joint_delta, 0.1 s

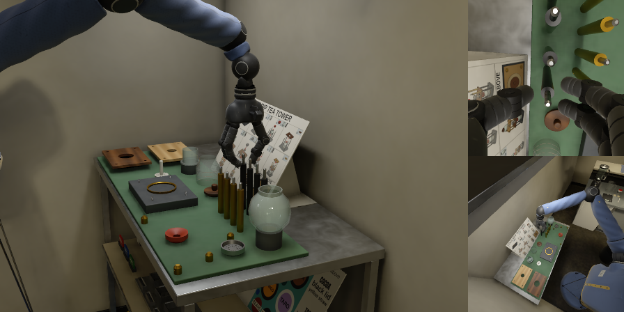R joints 121 25 -129 87 -67 28 -41, 875 -205 169, 0 0 -100, -99 -16 0, 31, tips 0 -27 175, 15 27 177, -15 27 177. Torso joints 600. Base. Camera 482 -1605 643, 24 92 -31, 97 -25 1

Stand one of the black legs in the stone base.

R492500499501505492503495t500505499i500496500m500496500 B500500500
